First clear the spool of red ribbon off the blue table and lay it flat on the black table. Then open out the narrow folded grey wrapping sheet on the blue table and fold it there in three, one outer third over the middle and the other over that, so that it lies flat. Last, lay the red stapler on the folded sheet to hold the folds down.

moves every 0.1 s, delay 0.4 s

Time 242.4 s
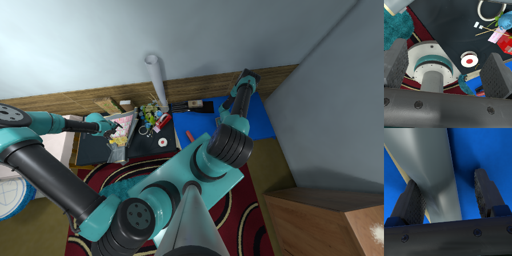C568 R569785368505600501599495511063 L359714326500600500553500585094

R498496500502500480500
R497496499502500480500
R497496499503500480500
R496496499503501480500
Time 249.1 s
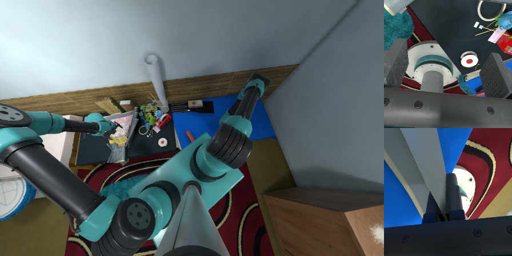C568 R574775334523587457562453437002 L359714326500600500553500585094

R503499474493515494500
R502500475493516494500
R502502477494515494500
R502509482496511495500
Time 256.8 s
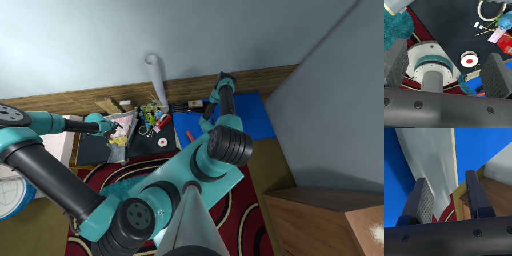C568 R562768348568572515570430517044 L359714326500600500553500584094

R504501504498481502500
R504501504498482502500
R504501504498482502500
R504501503498481502500
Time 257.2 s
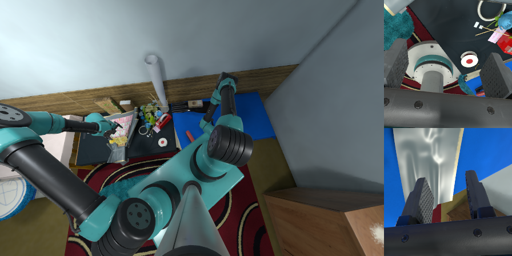C568 R562767349561574529565433535044 L359714326500600500553500585094

R504501504498481503500
R504501504498482503500
R504501503498482502500
R504501502498481502500
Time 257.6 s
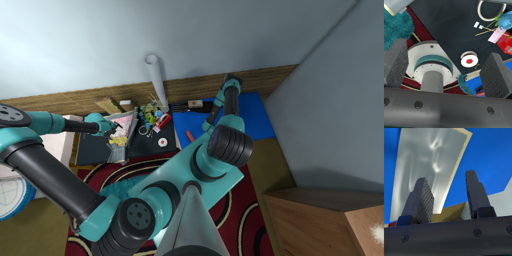C568 R564768351547577543553437557044 L359714326500600500553500585094

R503502503498481502500
R503503503497482503500
R502503502497482503500
R503503502498482502500
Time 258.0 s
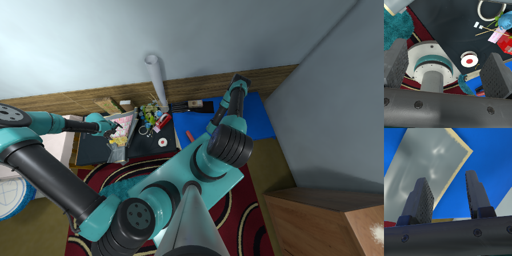C568 R566769353533580550539440570044 L359714326500600500553500585094

R504505502498482502500
R506511502497482501500
R507517502496483500500
R506519502497485500500
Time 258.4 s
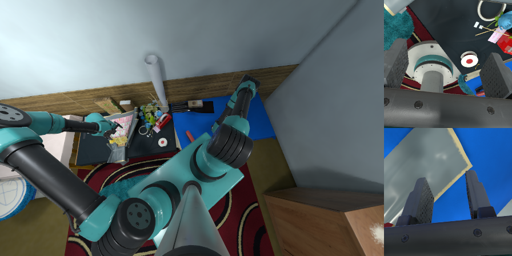C568 R567770354515583554520444581044 L359714326500600500553500585094

R504519502497487501500
R502516500498492501500
R501513500
R500507500
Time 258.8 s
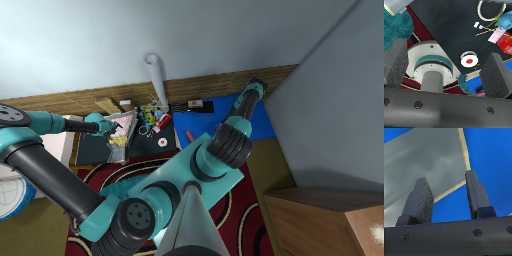C568 R569774355500585552498448585044 L359714326500600500553500585094

R500502500
hold
hold
hold
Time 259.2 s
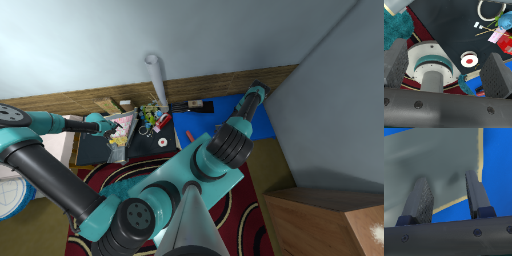C568 R570782355492587549487450586043 L359714326500600500553500585094

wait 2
R501502493
R503502484501499500500
R504502478500498500500
R504502476500498500500
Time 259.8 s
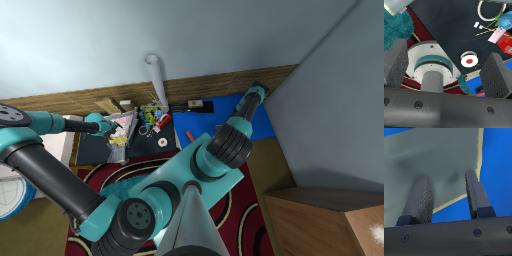C568 R570782355492587549487451586043 L359714326500600500553500585094

R504502475500498500500
R503502475500498500500
R503502478
R503502482500499500500
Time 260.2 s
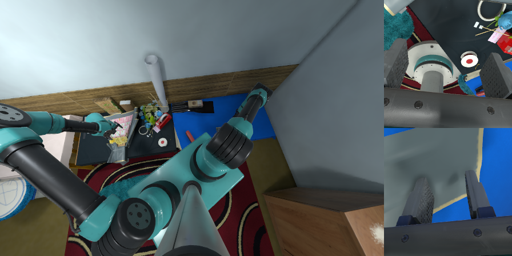C568 R572782349492587549486450586043 L359714326500600500553500584094

R501502489
hold
hold
R500493499
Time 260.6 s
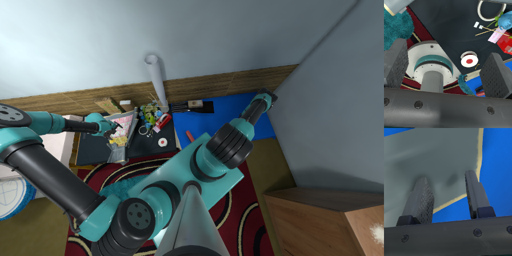C568 R573782339490587549483450585043 L359714326500600500553499585094

R500483496501500500500
R502475487506501501500
R503471475511503502500
R504472467515504503500
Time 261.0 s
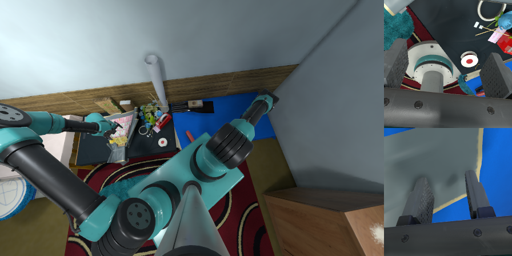C568 R573781338490587549483450585044 L359714326500600500553500585094

R504476465516503503500
R502485476511502502500
hold
hold
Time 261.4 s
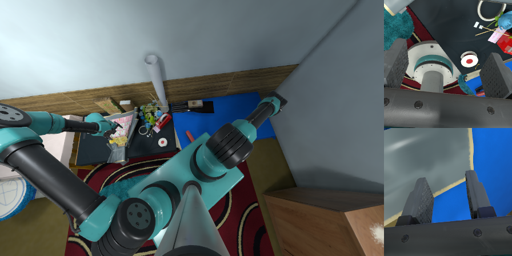C568 R574770330490581558486441579044 L359714326500600500553499585094

L500500500
hold
hold
R503499482507500501536
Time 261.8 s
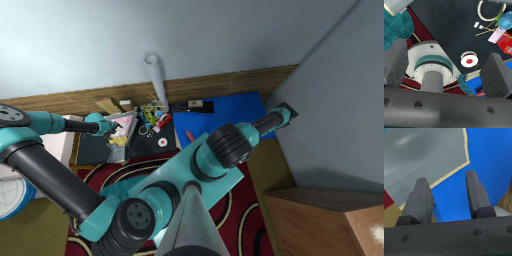C568 R575765322490572568489431572044 L359714326500600500553500585094

R505500465515501502500
R506510462518501502500
R504522470517500503500
R502532483516500503500 L500500500
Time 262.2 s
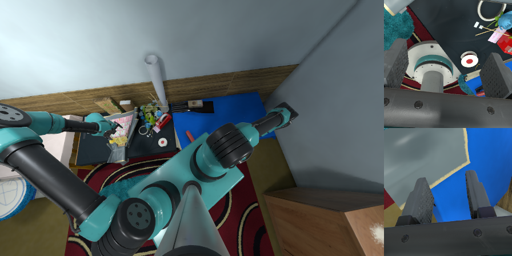C568 R575765322489571569489430571045 L359714326500600500553500585094

R500535496514500502500
R498526512508500501500
R497514524
R496507530
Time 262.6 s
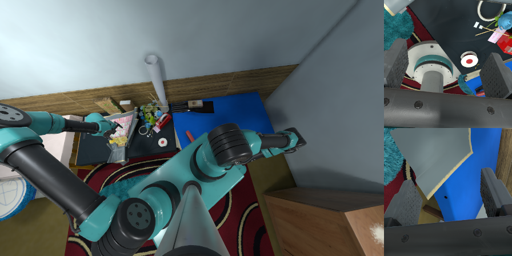C568 R577774307488549586493413549080 L359714326500600500553499585094

R495505530500500500500
R496504525
R498503518
R499501509
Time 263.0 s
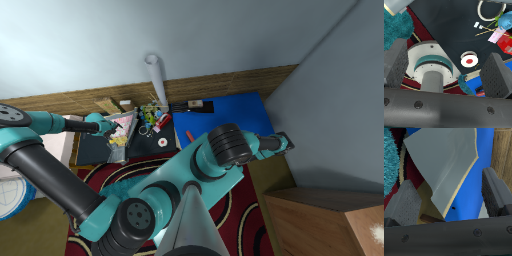C568 R576781314487542590494409542080 L359714326500600500553500585094

hold
R500500500
hold
R500500500500500500460
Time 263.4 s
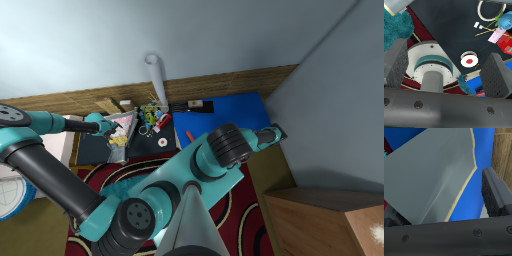C568 R575783324487542590494409542080 L359714326500600500553500585094

R500500500500500500460
R500500500500500500460
R500500500500500500460
R500500500500500500460
R500500500500500500460
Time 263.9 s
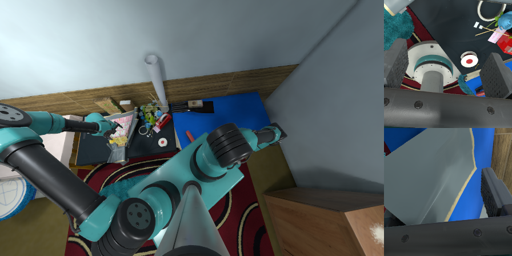C568 R575783324487542590494409542073 L359714326500600500553500585094

R500500500500500500463
hold
hold
hold
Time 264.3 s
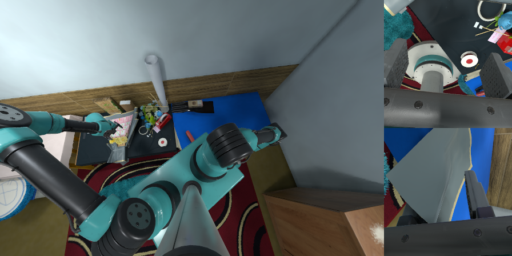C568 R575783324487542590494409542037 L359714326500600500553500585094

hold
hold
hold
hold
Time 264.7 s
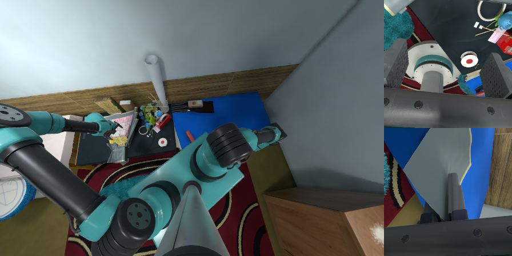C568 R575783324487542590494409542002 L359714326500600500553500585094

R500500502493503499500
R499500504485506498500
R499500505483507498500
R499500505483507499500
R500501505482508500500
R499502505482509500500
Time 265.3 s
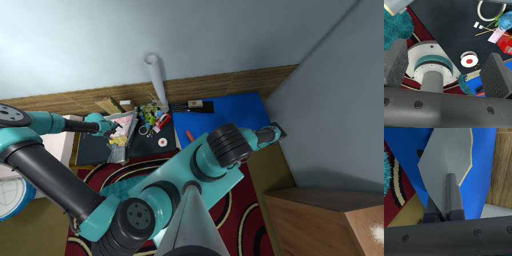C568 R575783324490549587495413548002 L359714326500600500553500585094

R499502505483510501500
R499501505483510501500
R500501505483510501500
R499501504484511501500
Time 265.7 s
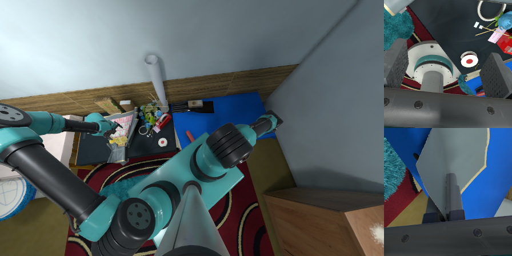C568 R575783326499569572501428569002 L359714326500600500553500585094

R499502505485512503500
R499502505486513504500
R500502505487513504500
R500501505487514504500
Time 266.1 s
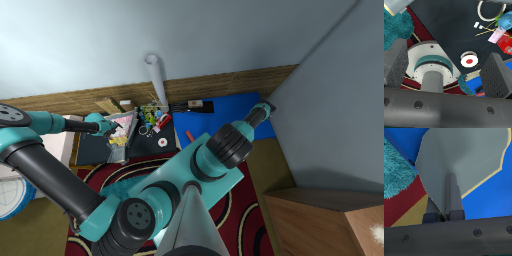C568 R575784328506583555511444582002 L359714326500600500553500585094

R499501505487514505500
R499501505487514505500
R499501505489515505500
R499501505492516505500
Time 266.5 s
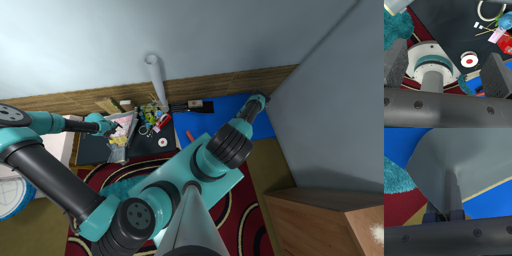C568 R574784330511593536529463588002 L359714326500600500553500585094

R499501505493517505500
R499502505494517504500
R500501505496518503500
R500501505497518503500
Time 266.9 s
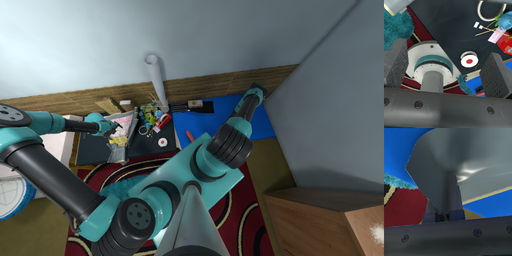C568 R574784332509598517550481584002 L359714326500600500553500585094

R500501504499518502500
R500501504500519500500
R499501504500519500500
R499501504500519500500
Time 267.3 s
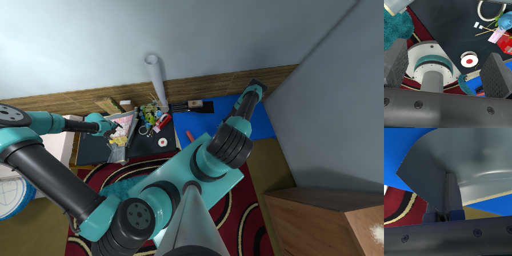C568 R574784334506600505574492567002 L359714326500600500553500585094

R500501504500519500500
R500501504500519500500
R499501504500518500500
R499501504500518500500
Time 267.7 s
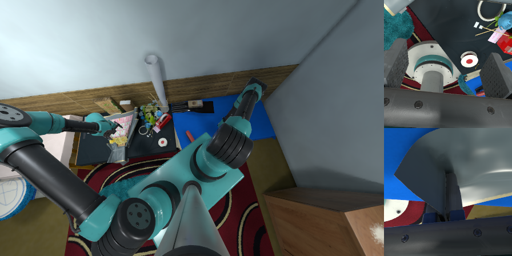C568 R573785335507600503590493544002 L359714326500600500553500585094

R500501503500519500500
R500501503500519500500
R500501504501519500500
R499501504501519500500
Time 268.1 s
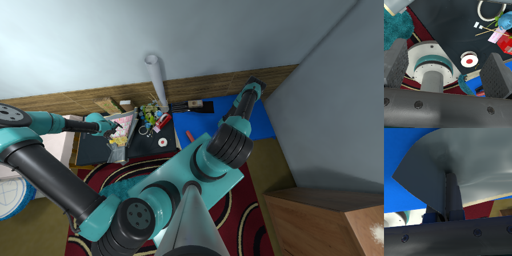C568 R573785337507600501598493517002 L359714326500600500553500585094

R499500504500519500500
R499500504500517500500
R500501502500511500500
hold
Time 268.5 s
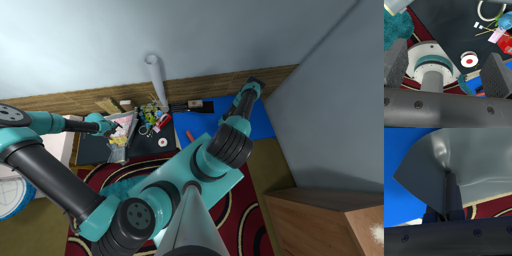C568 R573785338507600499599493492002 L359714326500600500553500585094

hold
hold
hold
R500500502500508500500
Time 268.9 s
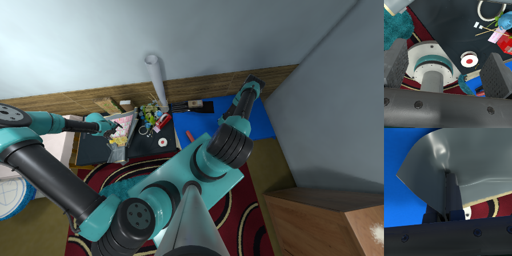C568 R573785340507600498595492469002 L359714326500600500553500585094

R500500503500516500500
R499500504500519500500
R499500504500518501500
R500500503501518501500
R500501503501519501500
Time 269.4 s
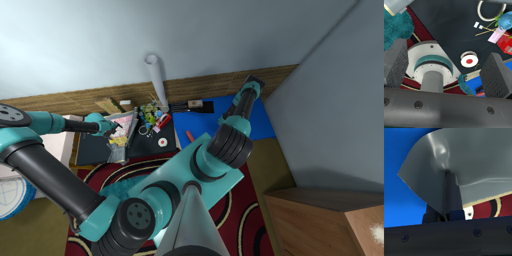C568 R573785340507600497592492461002 L359714326500600500553500585094

R499501502501519501500
R500500502502519500500
R500500502502519500500
R500500503502518501500
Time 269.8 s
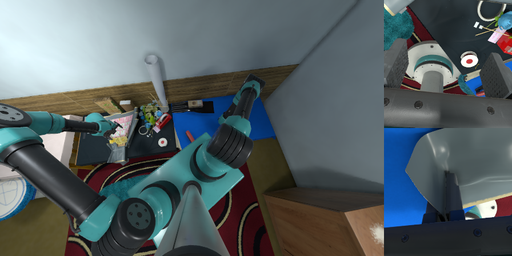C568 R572785342505600496580493440002 L359714326500600500553500585094

R500501503502518501500
R499501502502519501500
R499500502502519501500
R500500502502518501500
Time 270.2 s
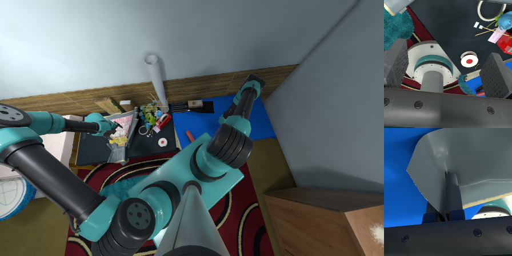C568 R572785342503600497559495419002 L359714326500600500553500585094

R500500502504516501500
R500500502507514501500
R500500501512512502500
R499500501516510502500
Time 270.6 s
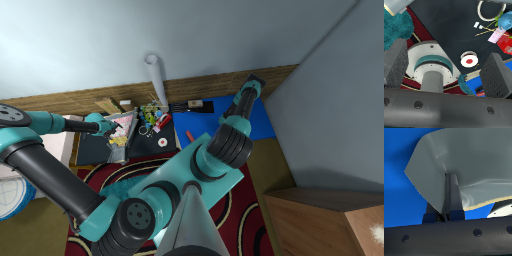C568 R572785344501600499534498406002 L359714326500600500553500585094

R499499502518509502500
R499498502518508501500
R500499501518505501500
R500499500518502501500
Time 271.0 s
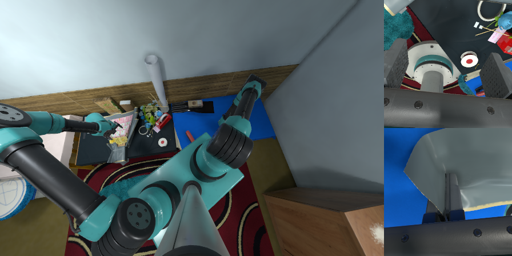C568 R572785344500600509513509401002 L359714326500600500553500585094

R500499500519500501500
R500499500519499501500
R500499500519498500500
R500499499518498500500
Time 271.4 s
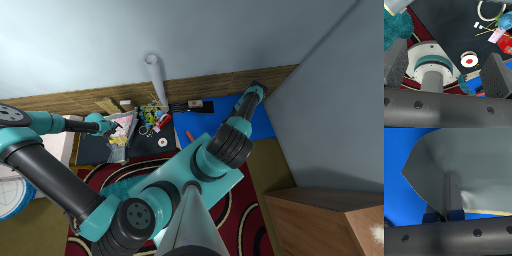C568 R572784345500593538501538407002 L359714326500600500553500585094

hold
R501500500499499499500
R501501501490499499500
R500501500484500499500
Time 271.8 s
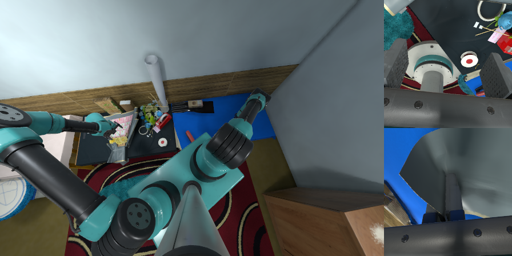C568 R572784345498581559502559419002 L359714326500600500553500585094

R500501500481500499500
R500501500480500499500
R500501500481499499500
R500501500481497498500
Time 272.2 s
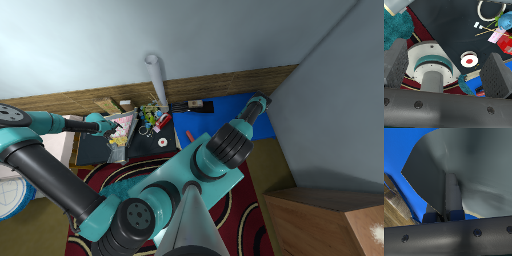C568 R572784345497580560503560420002 L359714326500600500553500585094

R500502500481495498500
R501502500481495498500
R501501500481495498500
R500500501482496499500
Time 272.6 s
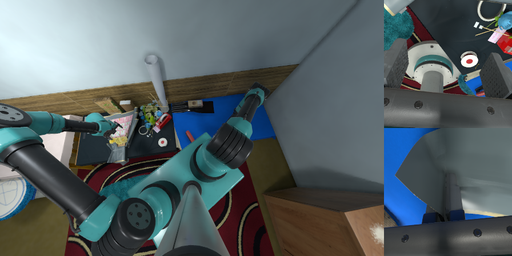C568 R572784345499594533505533406002 L359714326500600500553500585094

R499500501489498500500
R498500500496499500500
hold
hold
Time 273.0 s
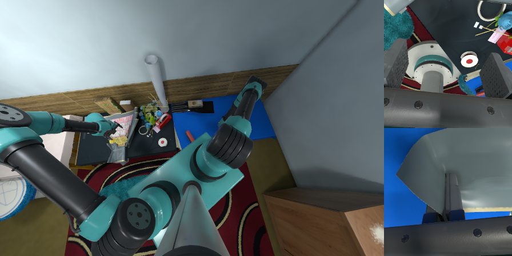C568 R572785345500600510512510401002 L359714326500600500553500585094

hold
R501500500500500500540
R501500500500500500540
R500500500500500500540
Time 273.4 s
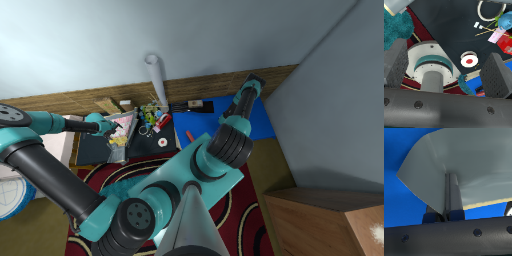C568 R572785345500600500514500401002 L359714326500600500553500585094

R500500500500500500540
R500500500500500500540
R500500500500500500540
R500500500500500500540
R500500500500500500537
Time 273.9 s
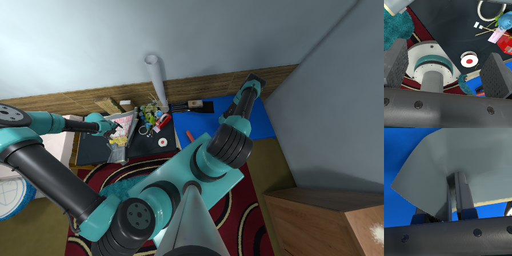C568 R572785345500600500514500401024 L359714326500600500553500585094

hold
hold
hold
hold
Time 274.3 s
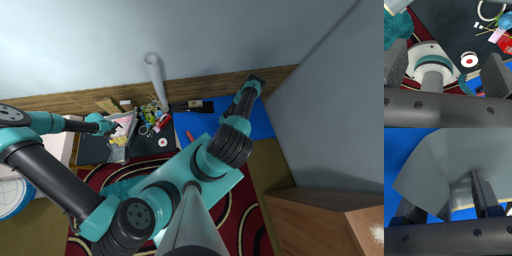C568 R572785345500600500514500401060 L359714326500600500553500585094

R500499500
R500492500
R500485500501500500500
R500485499505500500500
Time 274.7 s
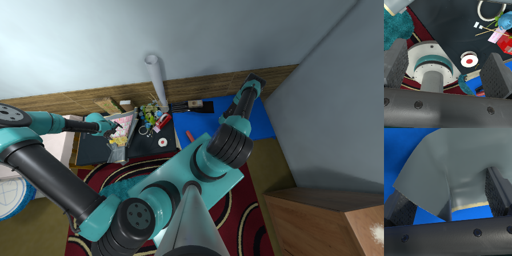C568 R572785345500600500514500401088 L359714326500600500553500585094

R501489498510500501500
R500493497514500502500
R500494497517500503500
R500495497518500503500
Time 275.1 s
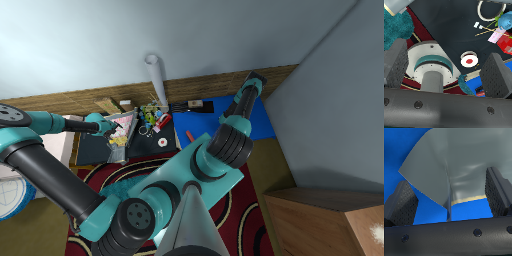C568 R572780345500600501514501401088 L359714326500600500553500585094

R500496498518500503500
R500501498514500502500
R500506498509500501500
R500510498505500500500
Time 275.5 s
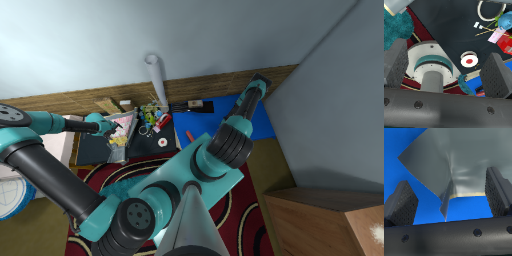C568 R572777344497597523514523404088 L359714326500600500553500584094

R501511499502500500500
R500507500
hold
hold
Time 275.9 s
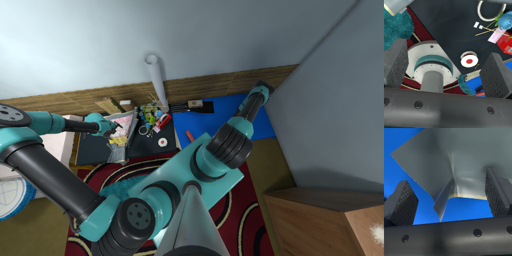C568 R572778343494592539513540409088 L359714326500600500553500585094

hold
hold
hold
hold
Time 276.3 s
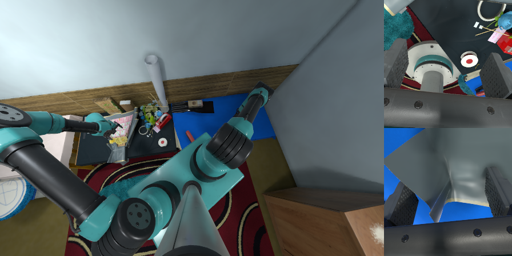C568 R572780343495592540513540409088 L359714326500600500553500585094

hold
R500505494501500500460
R501507489501500500460
R502508488501500500460
R501507491501500500467
R501506494
R501505496
R501503498
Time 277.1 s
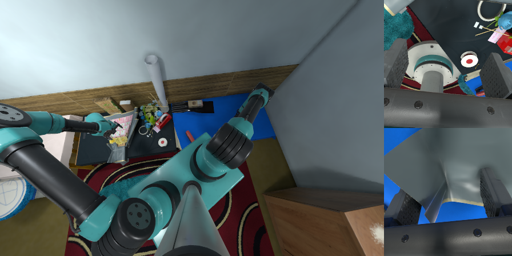C568 R573781341495592540513540409070 L359714326500600500553500585094

hold
R500502499500500500500
hold
hold
